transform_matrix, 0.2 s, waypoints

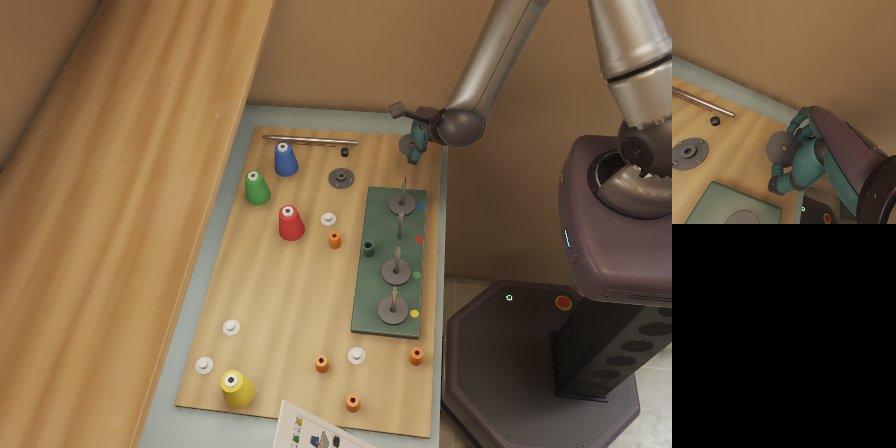R 408 -198 884, 31 -1 -95, -2 -100 0, 32, tips 17 14 110, 16 78 109, 6 45 63, -10 43 56, -22 42 51. Base. Camera 420 578 1758, 11 -54 -83, -99 -13 -5
matrix: 0.952 -0.018 0.307 0.408 -0.016 -1.000 -0.008 -0.198 0.307 0.003 -0.952 0.884; gripper: 0.032; thumb: 0.017 0.014 0.110; index: 0.016 0.078 0.109; middle: 0.006 0.045 0.063; ring: -0.010 0.043 0.056; little: -0.022 0.042 0.051
base: 0.000 0.000 0.000

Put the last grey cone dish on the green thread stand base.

matrix: 0.944 0.127 0.304 0.410 0.122 -0.992 0.036 -0.148 0.306 0.003 -0.952 0.915; gripper: 0.018; thumb: 0.017 0.020 0.109; index: 0.016 0.073 0.108; little: -0.021 0.041 0.051
